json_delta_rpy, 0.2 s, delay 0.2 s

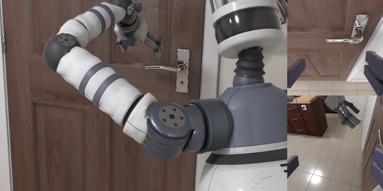R 316 -123 1165, 38 78 -50, 87 -49 -10, 120. L 521 57 1099, 55 -53 -65, -70 -71 -1, 103. Camera -807 663 1376, 87 -40 -28, -42 -91 2

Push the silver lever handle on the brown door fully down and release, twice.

{"left": {"position": {"x": -0.8, "y": 0.2, "z": -0.6}, "grip": 1.00}}
